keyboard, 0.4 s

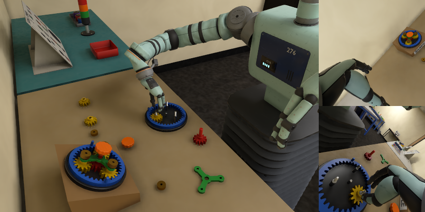R -11 553 742, 0 100 0, 59 0 -81, 23, tips 13 22 104, 18 57 105, 3 57 105. L 213 246 278, 0 100 0, 90 0 44, 81, tips 13 10 103, 18 -89 104, 3 -90 105. Base. Camera 620, 0 60 80, 100 0 0

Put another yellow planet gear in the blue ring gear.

R> a67 r7 s4 e19 z14 thumb 0 -7 0 index 0 7 0 middle 0 7 0
